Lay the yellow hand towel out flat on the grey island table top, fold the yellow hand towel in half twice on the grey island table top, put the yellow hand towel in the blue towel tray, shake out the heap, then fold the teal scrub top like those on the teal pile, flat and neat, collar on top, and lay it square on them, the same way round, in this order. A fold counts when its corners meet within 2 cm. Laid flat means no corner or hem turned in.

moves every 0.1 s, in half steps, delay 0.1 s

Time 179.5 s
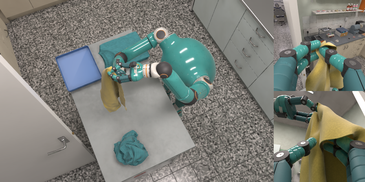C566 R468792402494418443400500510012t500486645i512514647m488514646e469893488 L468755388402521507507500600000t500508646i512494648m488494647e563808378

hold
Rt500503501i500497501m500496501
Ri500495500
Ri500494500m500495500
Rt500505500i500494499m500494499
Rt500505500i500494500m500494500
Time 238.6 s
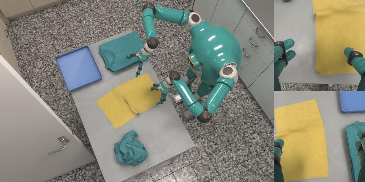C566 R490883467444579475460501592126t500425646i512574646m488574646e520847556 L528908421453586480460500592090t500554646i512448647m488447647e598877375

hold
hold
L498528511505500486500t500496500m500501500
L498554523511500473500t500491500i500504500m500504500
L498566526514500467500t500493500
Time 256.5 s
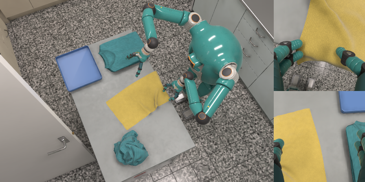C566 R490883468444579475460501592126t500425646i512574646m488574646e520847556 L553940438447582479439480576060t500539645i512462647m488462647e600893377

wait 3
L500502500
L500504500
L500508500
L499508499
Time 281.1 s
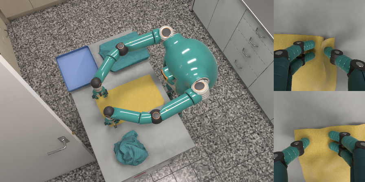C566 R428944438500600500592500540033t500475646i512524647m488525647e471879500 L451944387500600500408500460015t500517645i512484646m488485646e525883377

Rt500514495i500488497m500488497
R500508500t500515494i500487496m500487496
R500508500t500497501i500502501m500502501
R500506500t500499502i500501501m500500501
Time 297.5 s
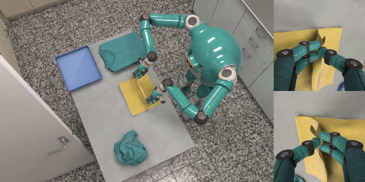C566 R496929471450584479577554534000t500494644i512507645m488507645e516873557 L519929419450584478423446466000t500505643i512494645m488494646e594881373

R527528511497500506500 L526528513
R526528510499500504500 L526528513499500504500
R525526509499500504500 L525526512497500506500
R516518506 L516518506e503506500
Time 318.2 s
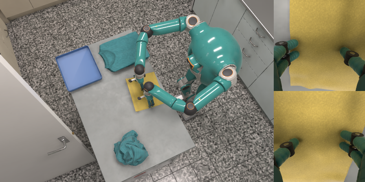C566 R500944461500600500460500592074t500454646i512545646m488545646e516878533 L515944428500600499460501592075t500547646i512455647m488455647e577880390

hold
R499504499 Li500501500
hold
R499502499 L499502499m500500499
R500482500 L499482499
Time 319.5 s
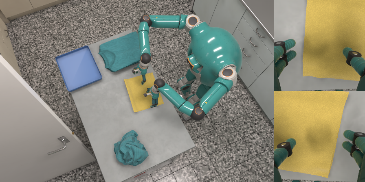C566 R501930470478597486453502588088t500447646i512552647m488552647e515870553 L521930425475597493468499595087t500553646i512449647m488448647e589873377

R518472543487490526500t500497499i500502499m500502499 L536472490491508527500t500502500i500498500m500498500
R516472542486492525500t500492500i500508500m500508500 L536472490491510527500t500509500i500491500m500491500
R513472539486492525500 L535472491491510527500
R508484526491494516500 L524480495495506517500
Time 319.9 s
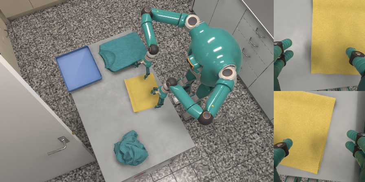C566 R505922480459587473446501584103t500439645i512560647m488559647e520866572 L529923422453587488475499597103t500561646i512440647m488441647e601870367

Ri500502500m500502500
hold
R499502499
R500500497501500499500t500498500i500501500m500502500 L499500499500498500500t500498500i500502500m500502500
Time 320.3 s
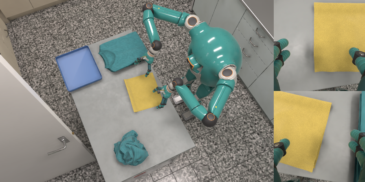C566 R505921483456584470444501583110t500436646i512563647m488563647e520866574 L531921422448585488477499597110t500564646i512437647m488437647e603869366

R501506484504504493500 L497498492503488497500t500494500
R500514467506508487500t500498500i500503500m500503500 L492498485504476493500t500498500i500501500
R499516456509510484500 L489498479505470491500t500499500i500501500m500501500
R501514455508510483500t500498500i500503500m500502500 L488498478507468493500t500494501i500505501m500506501
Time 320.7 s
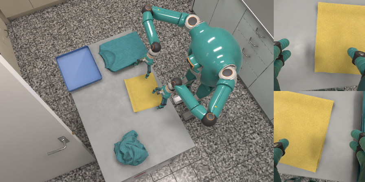C566 R506923478460588474447501585114t500434646i512565647m488566647e517867565 L530921419452586484466499594105t500561646i512439647m488439647e600869368

R504514457508510483500 L489496479507468493500t500497500i500504500m500504500
R505514459508510483500t500497500i500502500m500502500 L491496481507468493500m500504499
R504516460508510483500 L489498479507468493500t500499499i500502499m500502499
R502516462508510483500t500497500i500502500m500503500 L488500478505468491500t500501500i500500499
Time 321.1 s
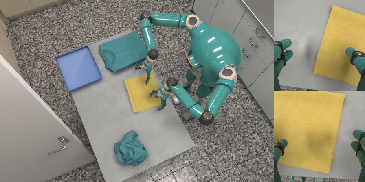C566 R507926469471594482454503589120t500431645i512568647m488568647e515870552 L528920415462590478444496583097t500558646i512443647m488444647e597869370

R502516459509510484500m500502500e497502441 L489498479507468490500t500494501i500505501m500505501
R504516457508510483500t500498500i500503500m500502500 L488498481507468493500t500497500i500505500m500504500
R504516457508510483500i500502500 L488498478507468493500t500497499
R504514457508510483500t500498500i500502500m500502500 L488498478507468493500t500499499i500503499m500503500
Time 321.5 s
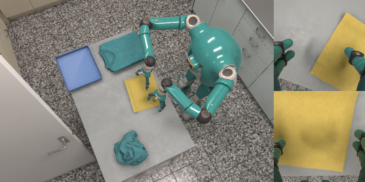C566 R507929461481598489461502592125t500428645i512570647m488570647e515870542 L526920410472593475428496569091t500554647i512446647m488447647e595869372

R502514459508510485500i500501500 L488496478505468491500t500498500i500502500
R501516460506510484500t500497500i500502500m500503500 L489498479505468491500t500497500i500503500m500503500
R502516462508510483500t500498500i500502500 L489498482507468493500t500496500i500503500m500503500
R502516462508508483500m500501500 L489498479507468493500t500499500i500502500m500502500
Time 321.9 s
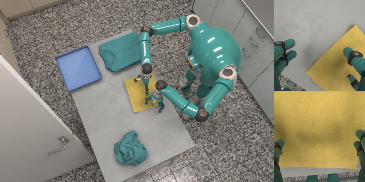C566 R508933452494600497469501595126t500425645i512573646m488574647e517874526 L523919405486596475412499547084t500552646i512450647m488450647e591869375

R500516476505506491500 L489500479508470494500t500494500i500506500m500506500
R500516492 L489502479510472498500t500497500i500505500m500505500
R499516501500500500500 L489502482511472499500t500497500i500505500m500505500
R500518500 L488502481511472499500t500498500i500505500m500505500
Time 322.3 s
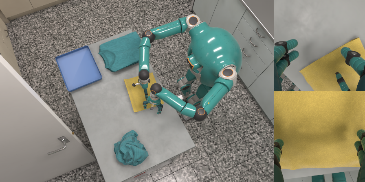C566 R509936448500600501473499596126t500425645i512574646m488574647e519875521 L521919401494597479404500529076t500548646i512455647m488455647e589870376

R500518500 L488502481511472497500
R500518500 L488502481511470497500t500494500i500505500m500505500
R499518501 L488502481511470499500t500497500
R499516501 L489504482511472499500t500496500
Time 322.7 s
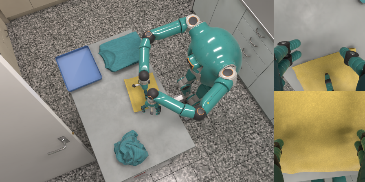C566 R509940448501600501472500596126t500425645i512574646m488574647e519878521 L519920397500599487400500504067t500544646i512460647m488460647e588871377

R500510500 L492504488507482498500t500499500
Lt500494499i500505499m500505499
Lt500499500i500501500m500501500
Lt500493499i500505499m500505499
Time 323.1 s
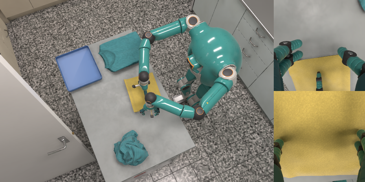C566 R509942448501600501472500596126t500425645i512574646m488574647e519878521 L517920395502600492400501493059t500540645i512464646m488464646e587871378

Lt500499500i500498500m500498500
R500502500
R500504500
R500506500 Lt500502500
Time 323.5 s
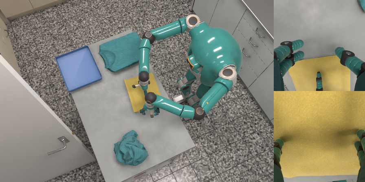C566 R509942448501600500472500596126t500425645i512574646m488574647e519879521 L517920395501600492400501494058t500538645i512463646m488463646e587871378

R500506500 Lt500501500
R500506500
R500504500
R500504500
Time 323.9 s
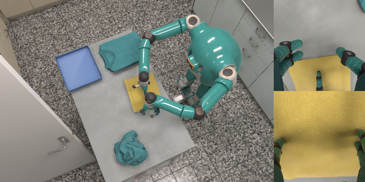C566 R509943448501600500472500596126t500425645i512574646m488574647e519879521 L517920395501600492400501494059t500539645i512462646m488462646e587871378

hold
hold
hold
R500500500500504500500
R500502500500516500500
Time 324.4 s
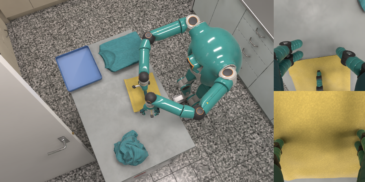C566 R509944448501600500472500596126t500425645i512574646m488574647e519879521 L517920395501600492400501494059t500539645i512462646m488462646e587871378

R500504500500524500500
R500506500500526500500
R500506500500526500500
R499504501500526500500
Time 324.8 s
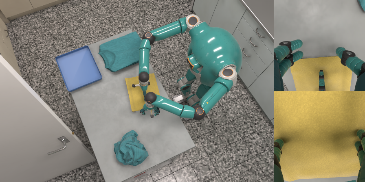C566 R509944448501600500489500599126t500424645i512574646m488575646e519880521 L517920395501600491400501494059t500539645i512462646m488462646e587871378

R499504501500526500500
R500506500500526500500
R500506500500526500500t500501500i500499500m500499500
R501504501500526500500t500501501
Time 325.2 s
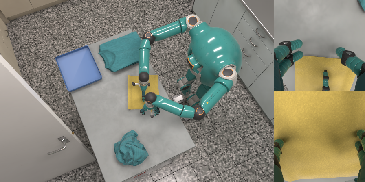C566 R509944448500600500507500600126t500424645i512575646m488575646e519880521 L517920395501600492400501494059t500539645i512462646m488462646e587871378

R501504501500526500500
R499504501500526500500t500502501i500499501
R499504501500528500500m500499501
R499506501500528500500
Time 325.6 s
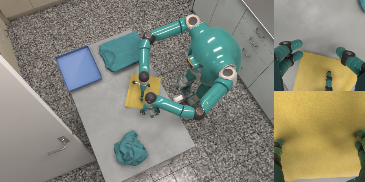C566 R509944448500600500524500597126t500424645i512574646m488574646e519880522 L517920395501600492400501494059t500539645i512462646m488462646e587871378

R500504500500526500500
R500504500500526500500m500498501
R500504500500526500500
R500504500500526500500m500497501
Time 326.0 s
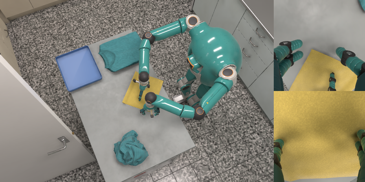C566 R508944448500600500544500590126t500425646i512575647m488575646e519880522 L517920395501600492400501494059t500539645i512462646m488462646e587871378

R500506500500528500500i500498501
R500504500500528500500
R500504500500526500500i500498500
R501504499500526500500
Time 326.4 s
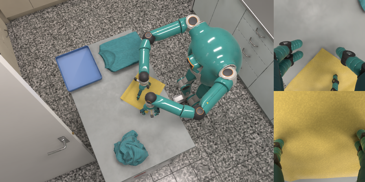C566 R508944448500600500561500579126t500425646i512574647m488574647e519880521 L517920395501600492400501494059t500539645i512462646m488462646e587871378

R501504499500526500500
R500504500500526500500
R500506500500526500500
R500504500500528500500
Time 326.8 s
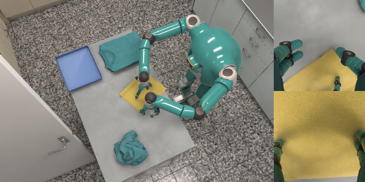C566 R508944448500600500575500567126t500425646i512573647m488574647e519881521 L517920395501600492400501494059t500539645i512462646m488462646e587871378

R500504500500528500500
R500506500500526500500i500500501m500499500
R500504500500526500500
R500504500500526500500t500501500
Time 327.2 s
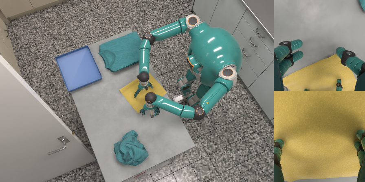C566 R508944448500600500585500553126t500425646i512573647m488574647e519881521 L517920395501600492400501494059t500539645i512462646m488462646e587871378

R500506500500522500500t500501500
Rt500500501
Rt500500501i500499500
hold
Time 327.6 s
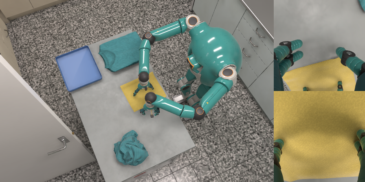C566 R508944448500600500592500540126t500425645i512574647m488574646e519881521 L517920395501600492400501494059t500539645i512462646m488462646e587871378

hold
R499478499t500500499m500500501 L499500499
R496454502t500504500i500496500m500495501 L497500500t500499500i500501500m500501500
R481450509t500505499i500495500m500495500 L489498512501494501500
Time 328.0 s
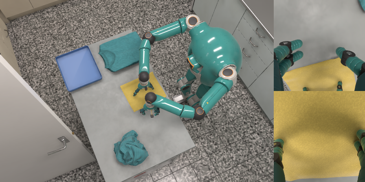C566 R508943448500600500592500540126t500425646i512574647m488573647e519880521 L517920395502600492400501494059t500539645i512462646m488462646e587871378

R463466520t500508500i500492500m500492500 L480500525503488503500
R455474526t500507500i500498500m500499500 L473502532504484501500t500496500i500503500m500503500
R453474528t500504502i500497501m500498501 L470502530503484500500t500499500i500500501m500500501
R453472525t500499499i500498499m500498499 L472500531501484501500t500496500i500503500m500503500
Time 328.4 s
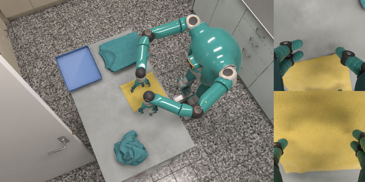C566 R501933452500600500592500540116t500434646i512567647m488567647e517875525 L513920400501600494401500485056t500537645i512464646m488464646e582871383

R454472523t500507499i500490499m500490499 L473500530503484503500t500499500i500501500m500501500
R454474523t500509499i500490499m500491499 L472502531504486501500t500501500m500501500
R454474523t500510500i500489500m500490500 L472502531504486501500t500501500
R454476523t500507500i500488500m500489500 L472502531504484501500
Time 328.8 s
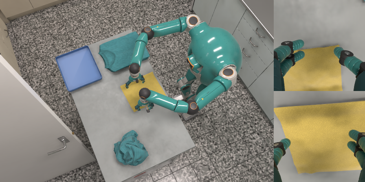C566 R492928456500600500592500540102t500440646i512558647m488559647e517872527 L507920406501600496403500475053t500535645i512465646m488465646e578871388

R454476523t500505500i500488500m500488500 L474500528503484503500
R455476526t500505500i500488500m500489500 L473500530503484503500t500496500i500503500m500503500
R457476523t500507500i500488500m500488500 L474500528503486503500t500500501i500501500m500501500
R474486514t500508500i500489500m500488500 L484500518503492500500t500496500i500503500m500504500
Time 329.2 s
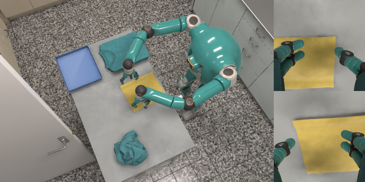C566 R481922462500600500592500540079t500448646i512543647m488545647e517868527 L501920413500600499407500462052t500535645i512466646m488466647e572871396

R490496505t500509500i500495500m500495500 Lt500501500i500499500m500499500
Rt500509500i500496500m500495500 L500500500i500499500m500499500
Rt500509500 Li500499500m500499500
Rt500501500
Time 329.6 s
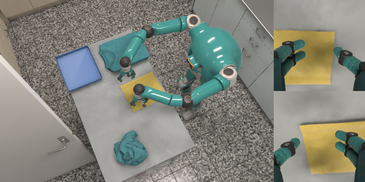C566 R478921463500600500592500540060t500458646i512535647m488536647e517868527 L500920415500600500408500460052t500535645i512466647m488466647e572871398

Rt500505499i500494499m500493499
Rt500501500i500499500m500499500 Lt500499500i500501500m500501500
R500514492t500505500m500499500 L497516503500498500500
R499534480t500504500i500498500m500498500 L495536506
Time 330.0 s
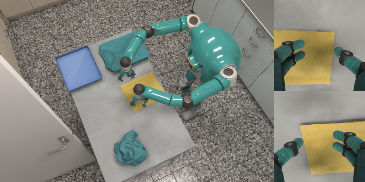C566 R478921463500600500592500540053t500462646i512532646m488532647e517868527 L499920415500600500408500460051t500535645i512466647m488466647e572871398

R500550473500498500500t500508499i500493499m500493499 L492552509500498500500t500498500i500502500m500502500
R499554472t500502500i500498500m500498500 L489556512499496501500t500493499i500505499m500505499
R500552473499496501500t500506499i500496500m500496500 L488556513t500497500i500502500m500502500
R503552473t500500501i500503500m500503500 L488554513500496500500t500492498i500506499m500507499
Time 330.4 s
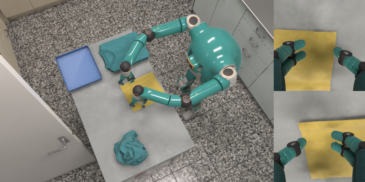C566 R478931458500600500591500541044t500468645i512529646m488529646e519874520 L497931417500600500409500458044t500531645i512469646m488469646e570877401

R502544480i500502500 L491544510t500502500i500500501m500499500
R501532490t500498500m500503500 L496532504
R500524500 L500524500
R501524501 L503524500t500502501i500499500
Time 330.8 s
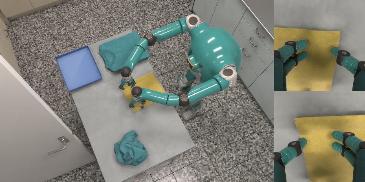C566 R478940454500600500591501542045t500468646i512530646m488531646e520878517 L496940418500600500410500457044t500531645i512470647m488470646e569881404

R500518500 L503518500
R500508500
hold
hold
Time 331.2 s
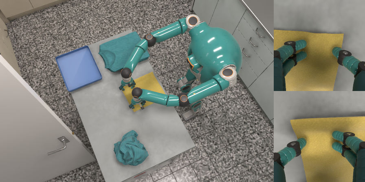C566 R479943455499600500591501542046t500468645i512530646m488531646e520879517 L496943418500600500410500457046t500532646i512469647m488469646e570882403

hold
R500502500 L500502500
R500506500 L500506500
R500508500 L499510501
R500508500 L499510501
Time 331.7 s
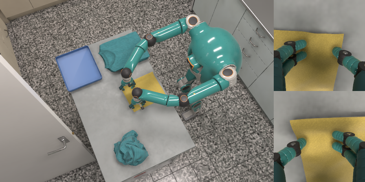C566 R479943455499600500591501542046t500468645i512530646m488531646e520880517 L496943418500600500410500457046t500532646i512469647m488469646e570882404

R500510500 L500510500
R499512499 L500510500
R499512499i500501501
Rt500500501m500500501 L500512500i500499501
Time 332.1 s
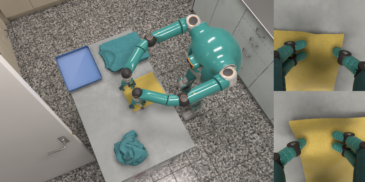C566 R479944455499600499591501542046t500468645i512530646m488531646e521880516 L496944419500600500410500457046t500532646i512470646m488469646e570882404

Lm500500501
hold
Ri500501501
Li500498501
Rt500501500i500500501 Lt500499499i500499501m500500501
R500512500t500504499i500498500m500497500 L499510499t500496499i500502500m500503500
R500510500t500510498i500493499m500493499 Lt500490498i500507499m500507499
Rt500516495i500488497m500488497 L497508500t500484496i500511498m500512497
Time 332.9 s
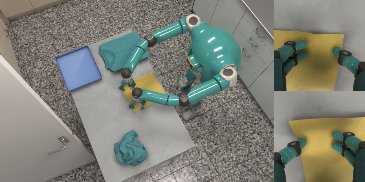C566 R479944455499600499591501542043t500470645i512530646m488530646e521880517 L497944419500600500410500457043t500531645i512471646m488471647e569882404

R497508500t500516495i500487497m500487497 Lt500484496i500512498m500513497
R497506500t500513497i500489498m500489498 Lt500488497i500511499m500511498
Ri500493499m500492499 Lt500493499m500508499
R500504500t500501502i500497501m500497501 L500506497t500498501m500504501
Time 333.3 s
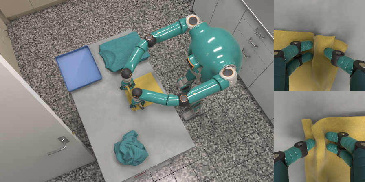C566 R479944455500600500591500542013t500486641i512517643m488517644e521880517 L496944419500600500410500457013t500514641i512484644m488484644e569883404

R500506500t500499502i500499501 L501508499t500502502i500500501m500501501
R499508501t500498502i500500502m500501502 Lt500503502m500499501
R497510500t500497502 L499510499t500503502i500498502m500499501
R497512500i500501502 Lt500503502m500498502
